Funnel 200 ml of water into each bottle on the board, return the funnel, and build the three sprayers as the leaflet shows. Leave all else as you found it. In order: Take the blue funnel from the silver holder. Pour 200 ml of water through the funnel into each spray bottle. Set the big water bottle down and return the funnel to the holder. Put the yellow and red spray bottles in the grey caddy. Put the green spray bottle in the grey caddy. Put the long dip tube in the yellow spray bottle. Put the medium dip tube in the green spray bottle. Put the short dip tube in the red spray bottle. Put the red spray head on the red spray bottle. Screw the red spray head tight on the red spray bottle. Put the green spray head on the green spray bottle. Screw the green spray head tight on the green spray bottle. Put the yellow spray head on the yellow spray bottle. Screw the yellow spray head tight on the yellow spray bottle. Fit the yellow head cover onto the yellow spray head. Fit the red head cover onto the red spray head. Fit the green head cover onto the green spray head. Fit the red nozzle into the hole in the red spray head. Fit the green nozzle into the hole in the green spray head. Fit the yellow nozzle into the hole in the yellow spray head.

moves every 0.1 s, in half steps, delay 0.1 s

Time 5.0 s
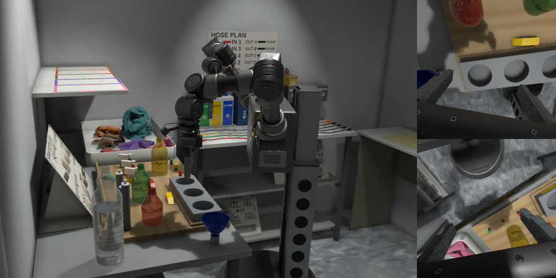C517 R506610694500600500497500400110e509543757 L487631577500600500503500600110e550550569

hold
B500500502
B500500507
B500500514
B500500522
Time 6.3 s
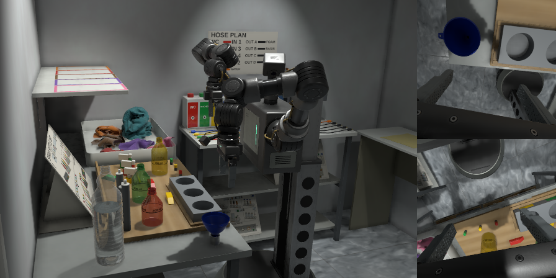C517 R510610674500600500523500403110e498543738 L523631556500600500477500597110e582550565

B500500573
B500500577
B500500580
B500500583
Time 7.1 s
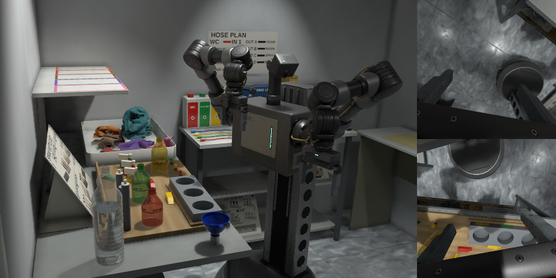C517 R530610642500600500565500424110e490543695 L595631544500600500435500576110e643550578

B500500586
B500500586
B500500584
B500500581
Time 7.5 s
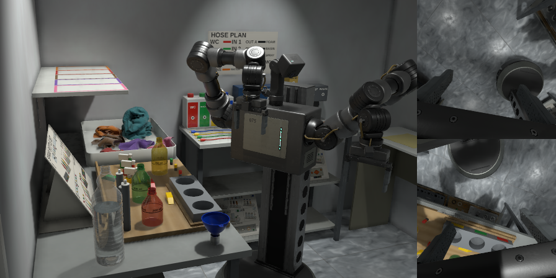C517 R546610630500600500582500443110e495543671 L634631551500600500418500557110e672550596

B500500579
B500500575
B500500573
B500500568
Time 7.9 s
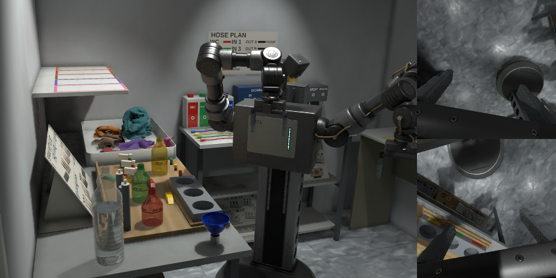C517 R563610623500600500593500463110e504543651 L666631566500600500407500537110e693550619

L497500499 B500500563
B500500556
B500500551
B500500545
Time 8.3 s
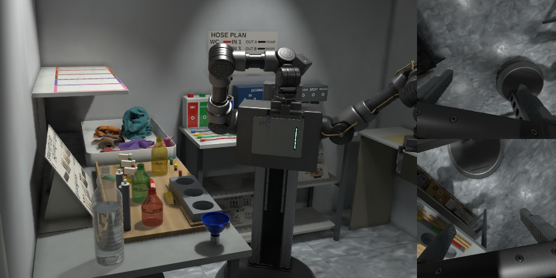C517 R577610621500600500598500480110e514543637 L689631583500600500402500520110e706550641

R498500501 B500500539
B500500532
B500500524
L497498499 B500500518
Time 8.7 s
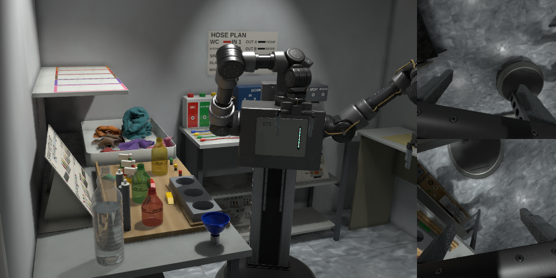C517 R585610620500600500600500490110e522543629 L701631595500600500400500510110e712550655

R496500499 L497498497 B500500511
B502500504
B509500500
L497500499 B522500499
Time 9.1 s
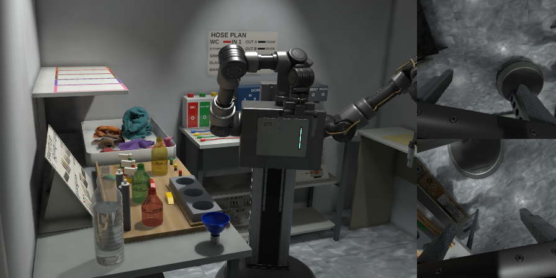C517 R587610620500600500600500493110e524543626 L703631597500600500400500507110e714550659

B536500499
B548500500
R499502492 B557500500
B561500500
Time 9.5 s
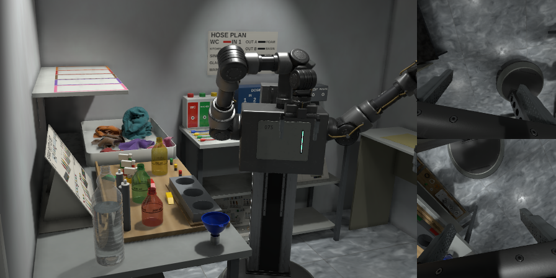C517 R586610604500600500600500493110e523543613 L702631581500600500400500507110e713550646

L500500500 B562500499
B560500499
B554500500
B545500500
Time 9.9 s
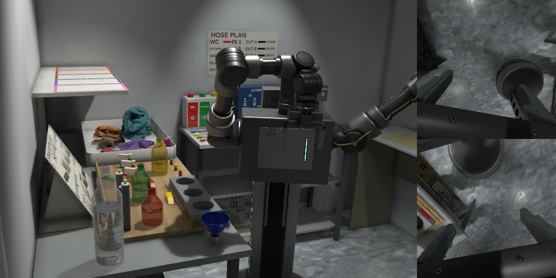C517 R584610575500600500600500493110e521543582 L700631552500600500400500507110e710550614

B534500500
B520500500
B507500498
B500500492
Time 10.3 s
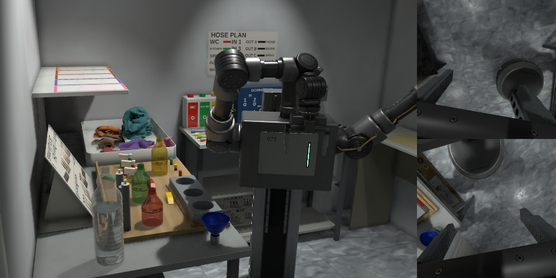C517 R583610565500600500600500493110e520543572 L699632542500600501400500507110e710550605

B499500482
B499500471
L495502493 B500500460
B500500451
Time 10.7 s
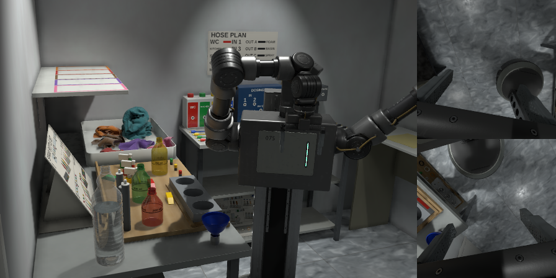C517 R577610566500600500599500485110e515543577 L691631534500600500401500515110e706550595

R496500501 B500500443
B499500436
L498498501 B500500429
B500500424
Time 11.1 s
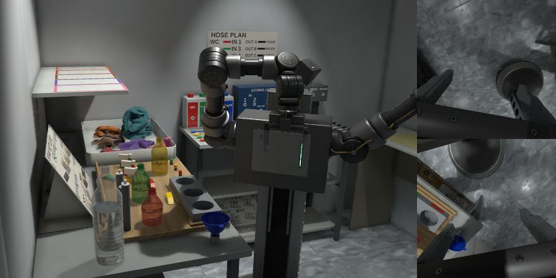C517 R562610569500600500595500467110e503543591 L668631516500600500405500533110e695550573

R497500499 B500500421
B500500419
B500500417
B500500417
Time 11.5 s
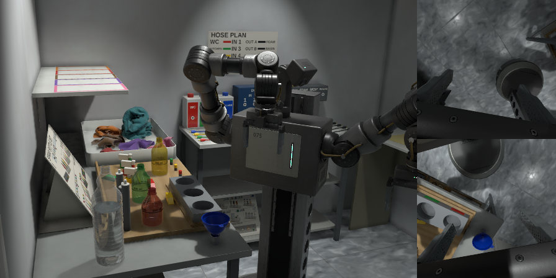C517 R547610574500600500586500449110e495543605 L640631500500600500414500551110e680550554

B500500419
B500500422
B500500426
B500500432
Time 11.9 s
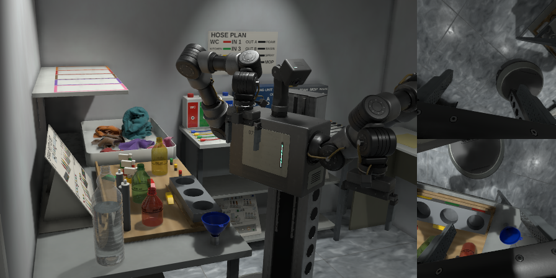C517 R531610584500600500572500430110e488543627 L604631491500600500428500570110e656550533

B500500438
B500500446
B500500455
L503500501 B500500465
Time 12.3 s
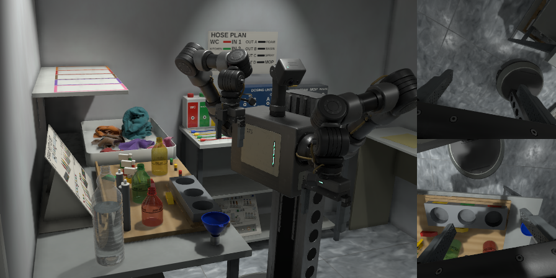C517 R521610593500600500558500419110e486543644 L577631489500600500442500581110e634550521

B500500475
R502500499 B500500485
R501500497 L504500499
hold
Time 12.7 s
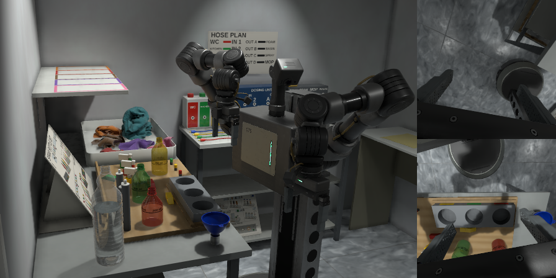C517 R518610597500600500553500415110e486543652 L567631490500600500447500585110e624550517

R502498499
hold
hold
hold
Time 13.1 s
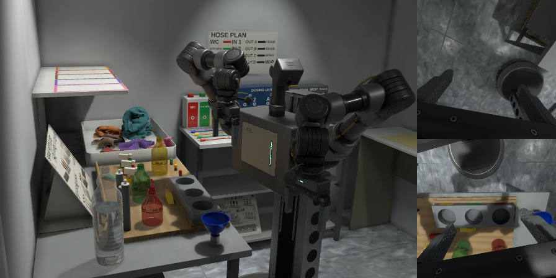C517 R518610597500600500553500415110e486543652 L568631490500600500447500585110e624550517

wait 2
R500494500 L500494500
R500484500e500484500 L500484500e500484500
R501472502e497470499 L500470500e500470500
R501460502e497458499 L501458502e500458500
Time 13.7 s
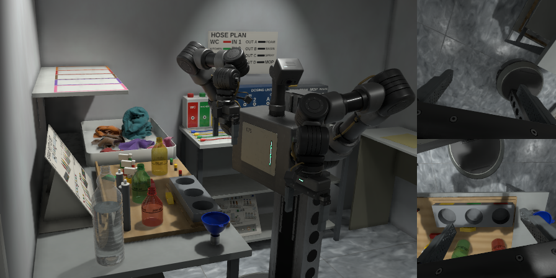C517 R518607597500600500553500415110e487540652 L568629490500600500447500585110e624547518

R500448500e503452503 L501450502e499454503
R500444500e508450504 L500444500e499450504
R500450500e503452503 L500448500e499454503
R500456500e500456500 L500454500e500456500
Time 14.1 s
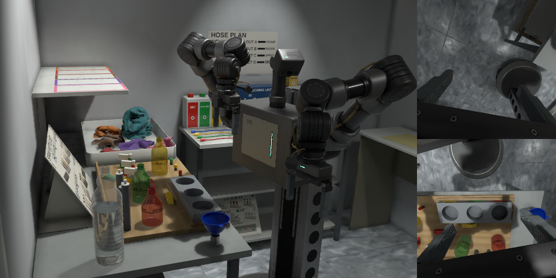C517 R518597597500600500553500415110e487530652 L568619490500600500447500585110e624537518

R498456501e500456500 L498458501e500456500
R498456501e500456500 L500456500e500456500
R500456500e500456500 L500456500e500456500
R501456502e500456500 L501454502e500456500
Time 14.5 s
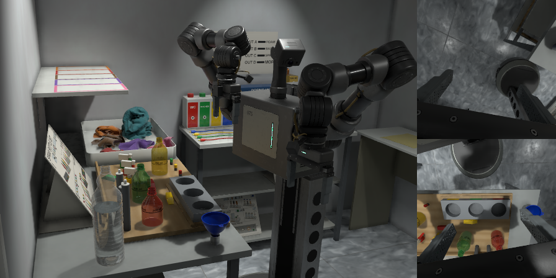C517 R518589597500600500553500415110e487523652 L568611490500600500447500585110e624530518

R501456502e500456500 L501456502e500456500
R500458500e497456499 L500458500e500456500
R500456500e499456498 L500456500e500456500
R500456500e500456500 L500456500e500456500
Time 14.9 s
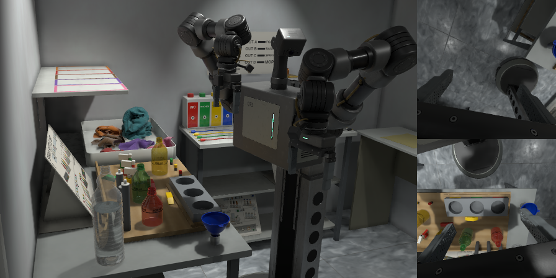C517 R518579597500600500553500415110e487512652 L568601490500600500447500585110e624519518

R500456500e500456500 L498456501e500456500
R500462500e497460499 L500462500e501460496
R500470500e492466494 L500470500e502464493
R500484500e492480496 L500484500e501478496
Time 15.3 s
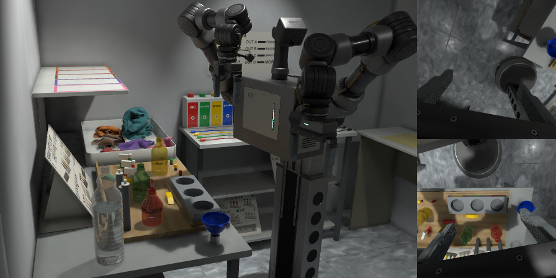C517 R518572597500600500553500415110e487505652 L568593490500600500447500585110e624512518

hold
hold
hold
hold
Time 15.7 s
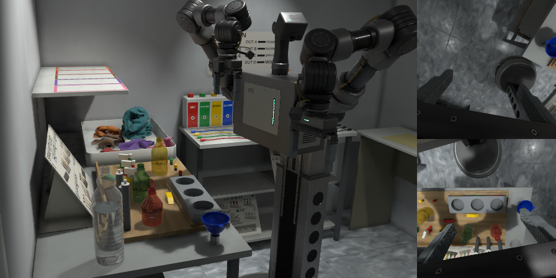C517 R518570597500600500553500415110e486503651 L568592489500600500447500585110e624510517

hold
R500502500500502500500 L498500501
R499506496499506498500e498498505 L494502502499500503500
R499514492499512496500e494498508 L490504501498502507500
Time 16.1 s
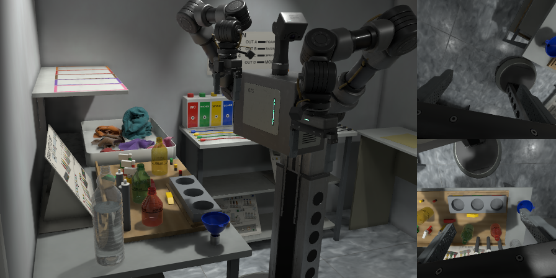C517 R518570597500600500552500415110e486503652 L568591490500600500447500585110e624510517

R500518487495516493500e493500509 L488504502497504510500
R502526482495522491500e482510502 L484506502496504512500
R501532478495526491500e469528490 L479506501496504514500
R498536477492530490500e460540482 L477508500496504514500
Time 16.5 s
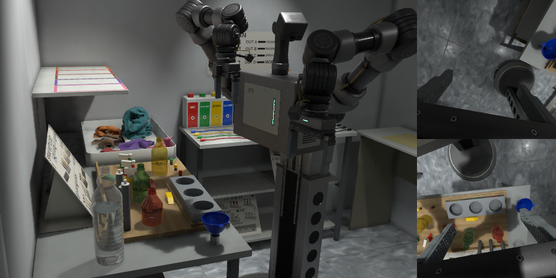C517 R518574594504600498543496410110e485503652 L565592490494600498449499586110e627512516

R498538475492530490500 L477510500495504517500
R498536475492530490500 L475510500495506517500
R500536477492530490500 L478506504495506517500
R500534477492530490500 L480506503495506517500
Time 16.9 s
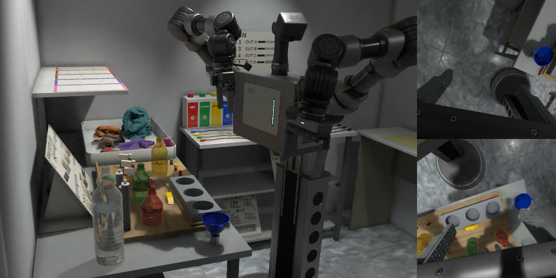C517 R518581589510599492522490403110e477511649 L560595490483598495452496588110e632517514

R498536477493530487500 L478506504495504517500
R498536475493530487500 L477506502495504517500
R498536475492532490500 L475508502495506517500
R498534475492532490500 L475508502495506517500
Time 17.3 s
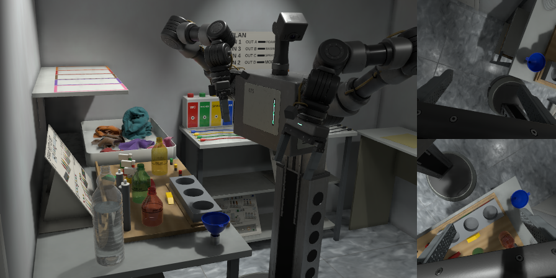C517 R518590584515597483497484401110e469521646 L555596490470595493456493590110e637524511

R500534475492530490500 L475508502495504517500
R498536475494530489500 L476508504495504517500
R498536475494530489500 L474506505495506515500
R498536475492530490500 L474506505495506517500
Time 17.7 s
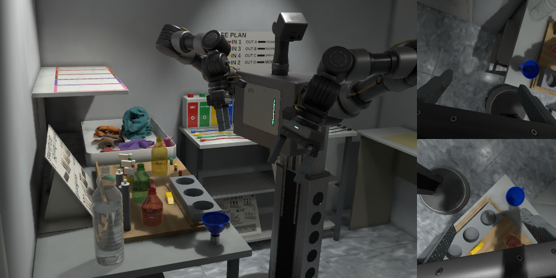C517 R517597579518595476475480405110e465529643 L551598491460591491460492591110e640530508

R498536475492530490500 L476506504495506517500
R498536475492530490500 L478506504495504517500
R497534473494530489500 L478506504495504517500
R497534473492532490500 L476508504495506517500
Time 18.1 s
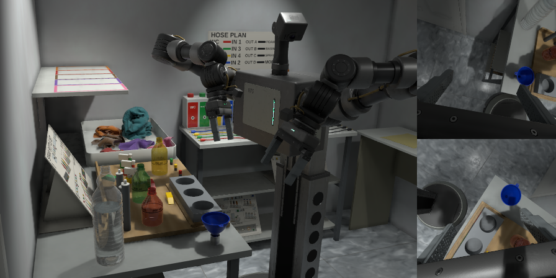C517 R517604573518593467454478414110e462537640 L546599491449586489464491593110e643537506

R497534473492532490500 L475506502495506517500
R498536475492530490500 L475506502495504517500
R495534474492530490500 L478506504495504515500
R495534474494530489500 L478506504495506517500
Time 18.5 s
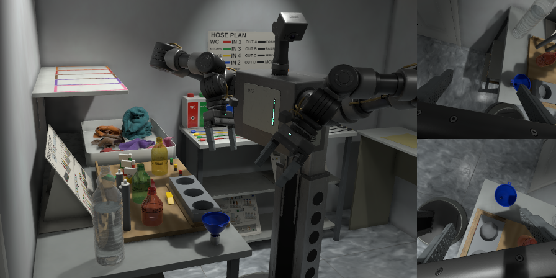C517 R517611568517590460436479426110e461542638 L541600492441580488469490594110e644543504

R495536474494530489500 L478506504495506517500
R495536474492530490500 L477508502495504517500
R495538474492532490500 L477508502495504517500
R496536476492532490500 L477506502495504517500
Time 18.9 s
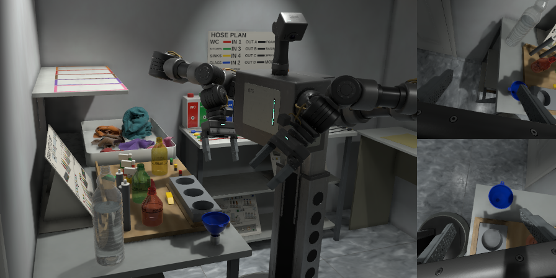C517 R516619562514586451419481444110e460552634 L536602492431571488473490596110e646556500

R496534476492530490500 L478504504495506517500
R496534478492530490500 L478504504495506515500e502544493
R496534478492530490500 L476506504495506515500e504520499
R494534477494530489500 L476506504495504517500
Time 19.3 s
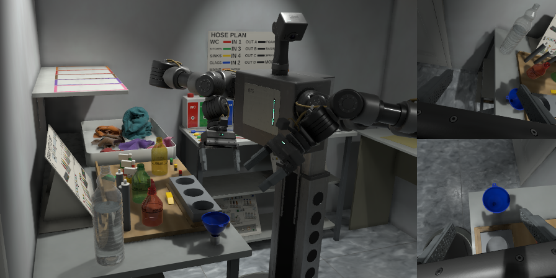C517 R515625558509583445409485462110e460557632 L532603493424563489478491597110e647565499

R494536477494530489500 L477504506495504517500
R494536477492532490500 L476504504495506517500
R494536477492530490500 L477506502495506517500
R496536476492530490500 L478504504497504516500
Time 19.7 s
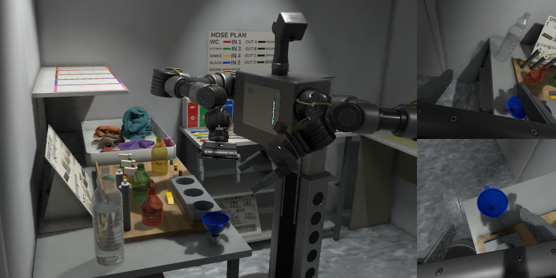C517 R514633553503580440402491483110e462565628 L527604494417554489482492598110e648566499

R494536477492528490500 L478504504495504517500
R495534479495524491500 L479504505495506517500
R495534479496520495500 L479506505495506517500
R496534478497514497500 L479504505495504517500
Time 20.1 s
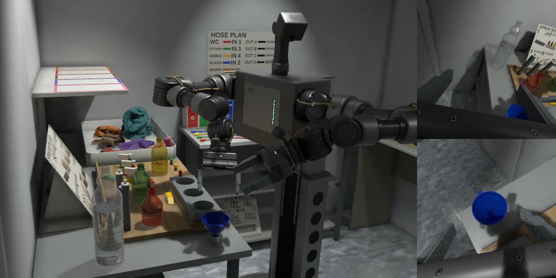C517 R513640548497577437400498503110e464572625 L523605494411544491487493599110e647568499

R496534478497508497500 L478506504495504517500
R496534476 L479504505495506517500
R496536476 L479504505495506517500
R496534478 L479504505495506517500
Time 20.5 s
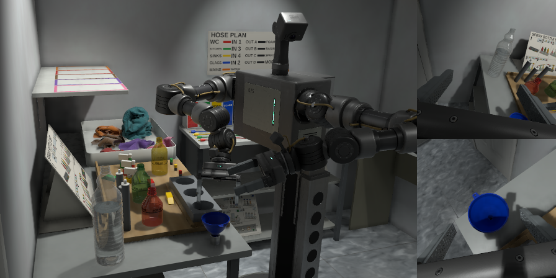C517 R512648543494577436400500510110e467580622 L518607495406532493492496600110e646574497

R499534479500500500500e510520492 L480506503495504517500
R498532477 L480506503495504517500
R498530477 L480506505496504514500
R498526482 L482504504496504514500
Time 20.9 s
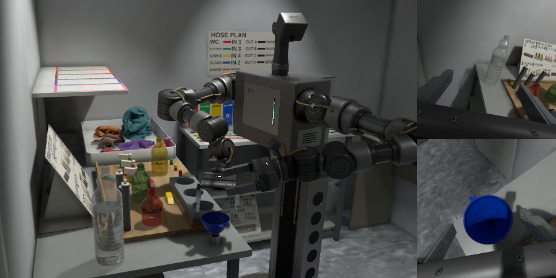C517 R511654538494577436400500510110e468584621 L514608496403522495495498600110e644580496

R497520486 L486502503498504511500
R499514492 L492502503498502507500
R501510496 L494500502499502504500
R499504498 L496500501499500503500
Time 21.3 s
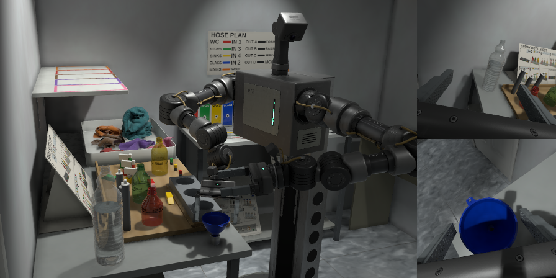C517 R511659535494577436400500510110e470587620 L511608496401515497497500600110e642585496

hold
hold
hold
R500500500500500500497
hold
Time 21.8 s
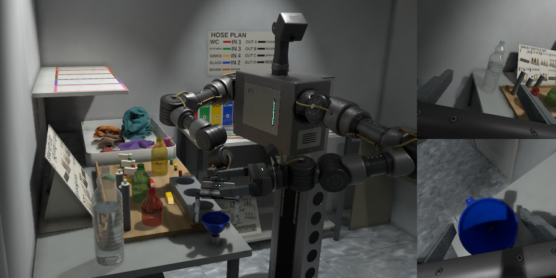C517 R511659535494577436400500510110e470588620 L511608496401514497497500600110e642586496

R500500500500500500497
R500500500500500500497
hold
R501498502500500500497
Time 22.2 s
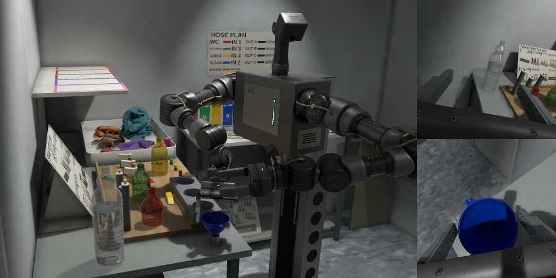C517 R511659535494577436400500510104e470588620 L511609496401514497497500600110e642586496

hold
R500500500500500500497
R500500500
R500500500500500500497
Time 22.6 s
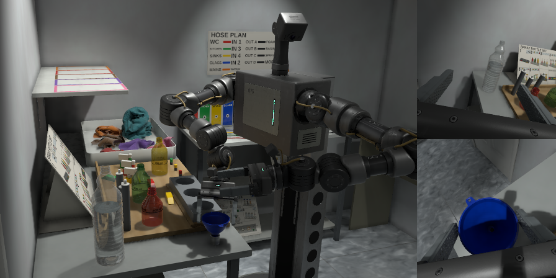C517 R511659535494577436400500510098e470587620 L511608496401514497497500600110e642586496

hold
R500500500500500500497
hold
R501500502500500500497
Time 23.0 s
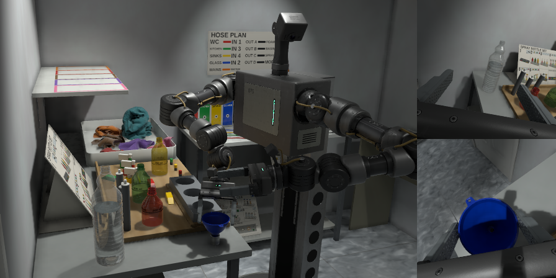C517 R511659535494577436400500510092e470588620 L511608496401514497497500600110e642586496

hold
R500500500500500500497
hold
R500500500500500500497
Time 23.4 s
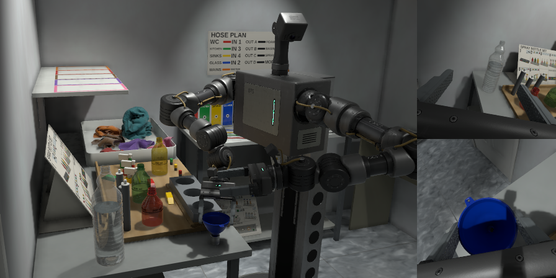C517 R511659535494577436400500510086e470588620 L511608496401514497497500600110e642586496

hold
R501500502500500500497
R500500500500500500497
R500500500500500500497
R498500501500500500497
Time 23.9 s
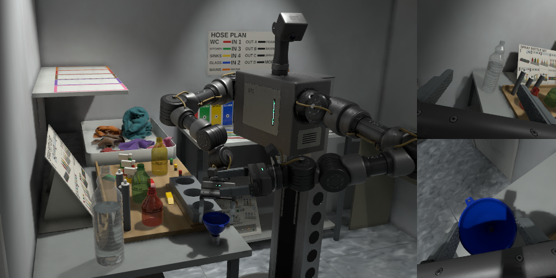C517 R511659535494577436400500510084e470588620 L511608496401514497497500600110e642586496

R498500501500500500497
R498500501500500500497
R500500500500500500497
R500500500500500500497
R500500500500500500497
R501498502500500500497
R501494502500500500497
R500486500500500500497
R500480500500500500497
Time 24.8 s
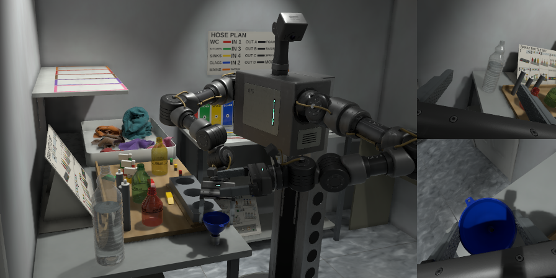C517 R511659535494577436400500510083e470587620 L511609496401514497497500600110e642586496

R503472501500500500497
R503464501500500500497
R502456499500500500497
R500456500500500500497
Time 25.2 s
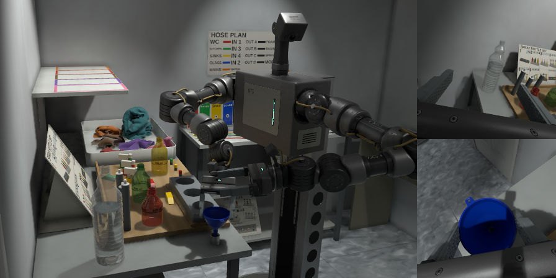C517 R511654535494577436400500510083e470584619 L511608496401514497497500600110e642586496

R496454501500500500497
R492452503500500500497 L499500503
R489446506500500500497 L493504505
R482444509 L486510507
